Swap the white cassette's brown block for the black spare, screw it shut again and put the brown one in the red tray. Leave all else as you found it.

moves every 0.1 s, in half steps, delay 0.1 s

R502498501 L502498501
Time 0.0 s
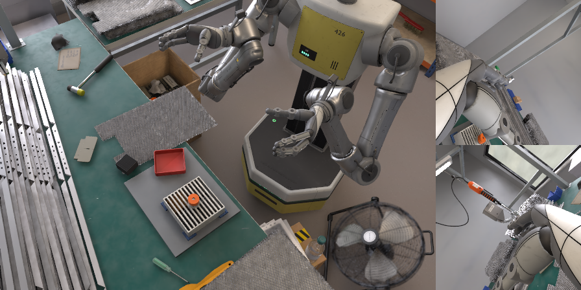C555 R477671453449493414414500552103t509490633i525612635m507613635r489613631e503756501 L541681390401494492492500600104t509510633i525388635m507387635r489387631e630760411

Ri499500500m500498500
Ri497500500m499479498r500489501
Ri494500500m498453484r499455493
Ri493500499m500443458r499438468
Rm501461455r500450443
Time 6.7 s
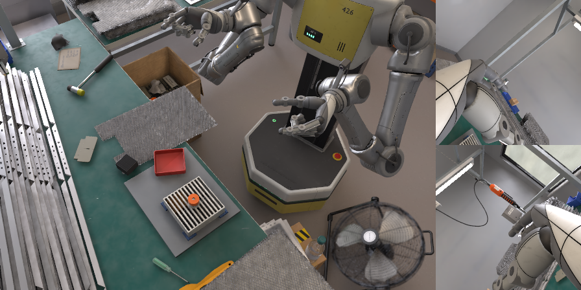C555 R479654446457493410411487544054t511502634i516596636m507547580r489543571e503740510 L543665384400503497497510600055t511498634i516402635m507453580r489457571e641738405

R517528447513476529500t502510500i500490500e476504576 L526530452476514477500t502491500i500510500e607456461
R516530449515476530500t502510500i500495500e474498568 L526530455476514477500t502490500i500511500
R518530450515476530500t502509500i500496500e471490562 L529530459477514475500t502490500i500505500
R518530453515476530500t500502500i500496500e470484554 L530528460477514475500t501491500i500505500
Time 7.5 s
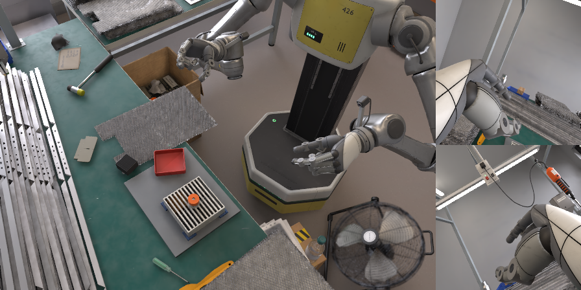C555 R488668423490503401419442507029t513519634i516581636m507547580r489543571e490736535 L555680365409541510528539588014t515473633i517432633m507453579r489456570e687711391

R520530463516476528500t500502500i500500499m500500501r500500499 L539526477476514477500t499504501r500500501
R520532466516478528500i500502500m500500501r500500501 L539528481476514477500
R522532467515478530500r500500501 L541526482477514475500
R523534469515476530500 L542528483477514475500
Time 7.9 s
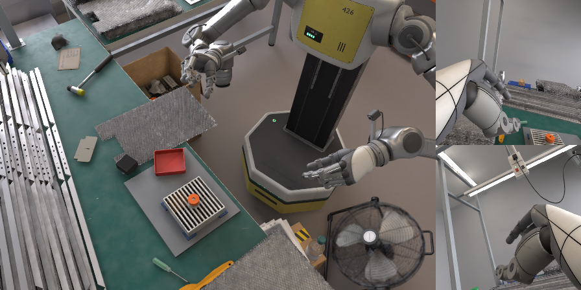C555 R493675414504513401434426487027t514520634i517581635m507547581r489543571e485730539 L563687360419558510544548576023t514477634i516422635m507453580r489457572e700693390

R524534470515476530500e471468506 L545526487477514475500
R523534472515476530500e471466502 L546528490477514475500
R521532475516478528500e470462499 L547528491477514475500
R522530478517476526500e467456497 L550528494476514477500
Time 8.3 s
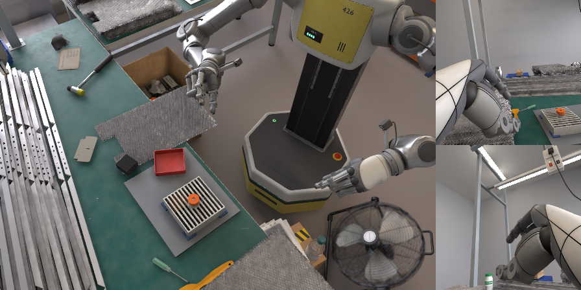C555 R498683407516526405454417469027t514520634i517581636m507547581r489543572e479724540 L573694357432573507560550562023t514477634i516422635m507453580r489457572e709674392

R522526483519476523500 L549526499478514478500
R520524486522476522500 L546524501480512479500
R517522487524476523500 L535516500485508482500
R517522487524474523500 L524512503491506488500
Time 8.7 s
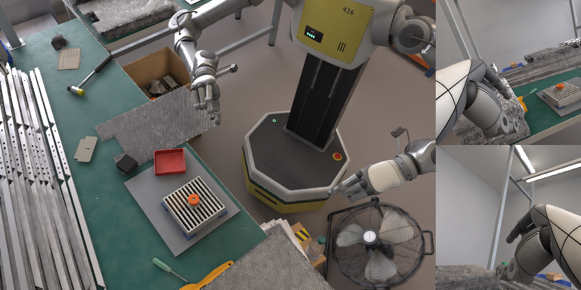C555 R503690403526543413475416451027t514520634i517581636m507547581r489543572e471710539 L584701355445583500573549548023t514477634i516422635m507453580r489457571e713661395

R519524488522476522500 L512504503
R519524491522476522500
R519522491524476523500
R521522492524476523500
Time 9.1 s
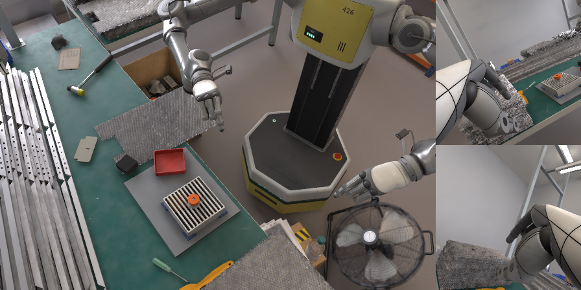C555 R508697401531560427499423436027t514520634i517581636m507547581r489543572e463694534 L586702355448585499575547546023t514477634i516422635m507453580r489457572e714658395

R521524492522476522500
R522526494522476522500
R522526494522476522500
R522526494524476523500
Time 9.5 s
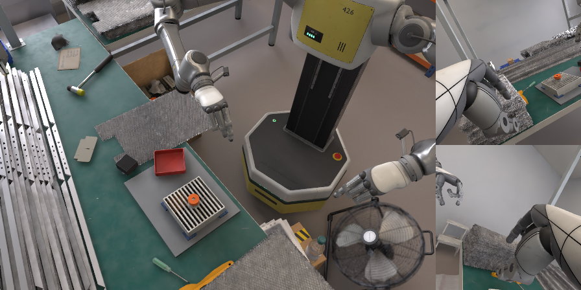C555 R513703399532576443522436427027t514520634i517581636m507547581r489543572e460677525 L586702355448585499576547546023t514477634i516422635m507453580r489457572e714658395

R524526495524476523500
R524526498524476523500e506440439
R526528499522476522500e510450439
R526530499522478522500e515450439
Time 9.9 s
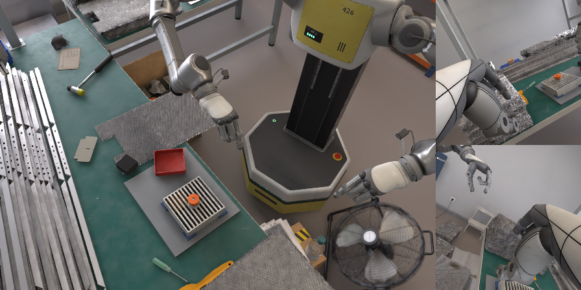C555 R518710399526589462545454424027t514520634i517581636m507547581r489543572e461664514 L586702355448585499576547546023t514477634i516422635m507453580r489457572e714658395

R526528499522478522500
R528532500524476523500
R530530501524476523500
R528530503522476522500
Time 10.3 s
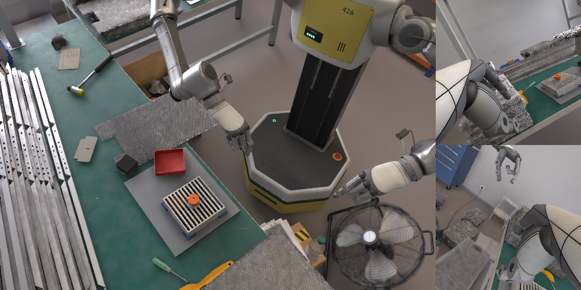C555 R522717399518596478562472426027t514520634i517581636m507547581r489543572e464657504 L586702355448585499575547546023t514477634i516422635m507453580r489457572e714658395

R528530503520478521500
R527528505518480520500
R520522505516484516500
R511514504510490511500
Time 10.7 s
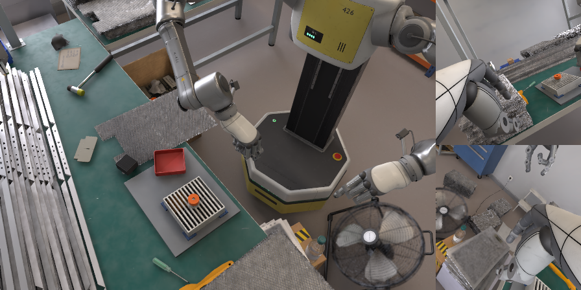C555 R528725400503600497577495436027t514520634i517581636m507547581r489543572e472650488 L586702355448585499576547546023t514477634i516422635m507453580r489457572e714658395

R505504503504494505500 L500498504
hold
R501498503500500500500
hold
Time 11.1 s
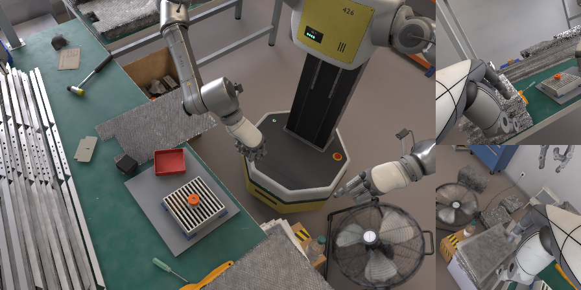C555 R529726400500600500579500439027t514520634i517581636m507547581r489543572e473649486 L586702355448585499576547546023t514477634i516422635m507453580r489457572e714658395

hold
hold
L501498505
R500496504 L500498507
hold
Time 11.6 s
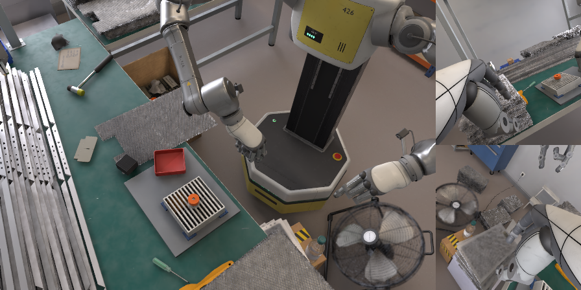C555 R529726400500600500579500439027t514520634i517581636m507547581r489543572e473649486 L586702355448585499575547546023t514477634i516422635m507453580r489457572e714658396

hold
hold
B502498501
B510494503
B520487507
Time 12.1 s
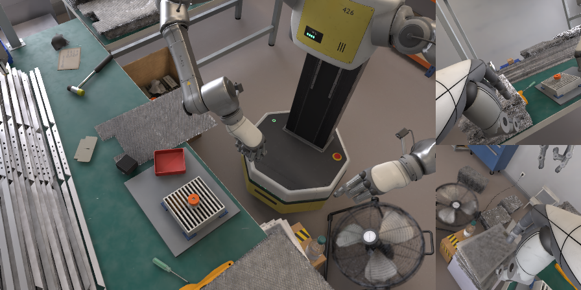C555 R529726400500600500579500439027t514520634i517581636m507547581r489543572e471649485 L586702355447585499575547546023t514477634i516422635m507453580r489457571e712659395

B531481510
B540475513
B546471515
B550469517
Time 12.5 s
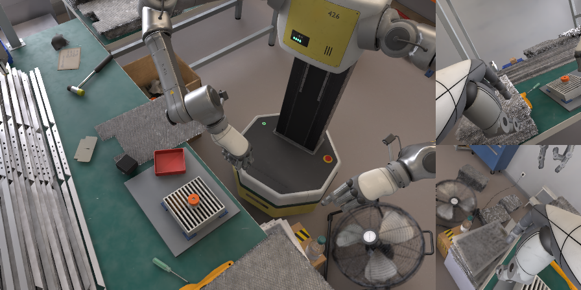C555 R515726389500600500581500442027t514520634i517581636m507547581r489543572e455649474 L573702347448585497574547549023t514477634i516422635m507453580r489457572e699659392

B552468517
B551468517
B548469516
B543473514
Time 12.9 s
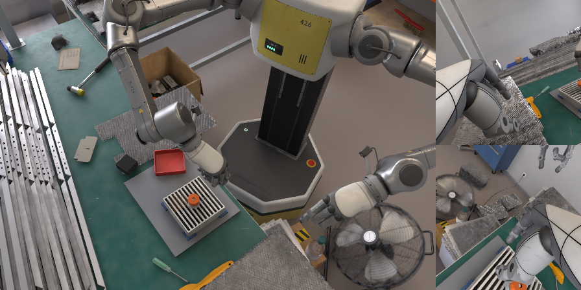C555 R500726377500600500584500446027t514520634i517581636m507547581r489543572e439649461 L560702337448585495571547552023t514477634i516422635m507453580r489457572e686658389

B535478511
L504496505 B525485508
B514491505
hold
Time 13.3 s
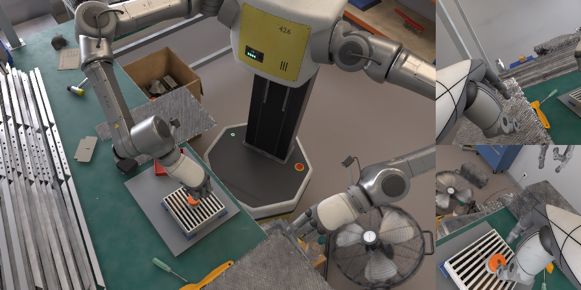C555 R489726368501600500586500448027t514520634i517581636m507547581r489543572e423648447 L550702330448585493570547554023t514477634i516422635m507453580r489457572e673658385

hold
hold
hold
hold
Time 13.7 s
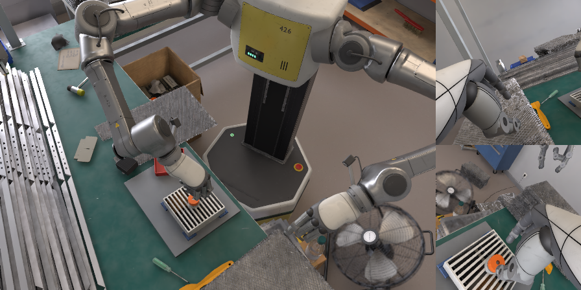C555 R490726368500600500586500448027t514520634i517581636m507547581r489543572e423648447 L551702330448585493570547554023t514477634i516422635m507453580r489457572e673658385

hold
hold
hold
hold
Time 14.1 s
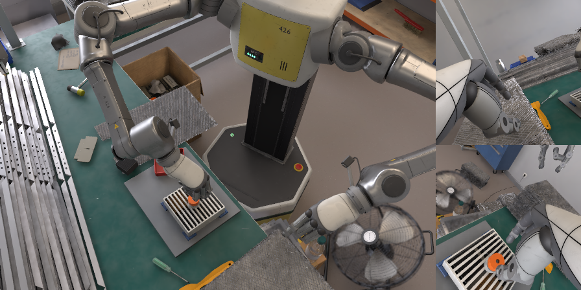C555 R489726368500600500586500448027t514520634i517581636m507547581r489543572e423649447 L551702330448585493570547554023t514477634i516422635m507453580r489457572e673658385

hold
R496512500t500501500i500499500
R494524499t500504500i500496500m500500499r500500499
R492530498t500501500i500499500
R494528499
